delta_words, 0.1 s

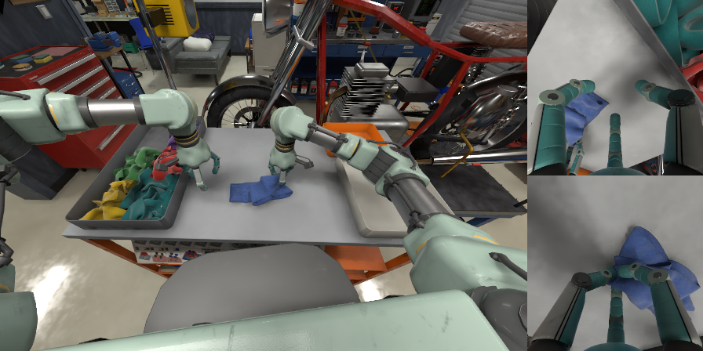R 65 511 420, 0 100 -1, -88 0 -47, 5, tips 0 -5 147, 11 6 142, -10 9 147. L -195 442 364, 0 100 0, -96 0 26, 66, tips 0 41 147, 35 -21 146, -35 -20 147. Base. Head -7 50. Camera 1419, 0 77 64, 100 0 0

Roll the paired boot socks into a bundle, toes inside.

R right 0 tipaway 0 open 19t500519485i482490487m526481476 L right 0 open 1t500500500i500500500m500500500 B500500500
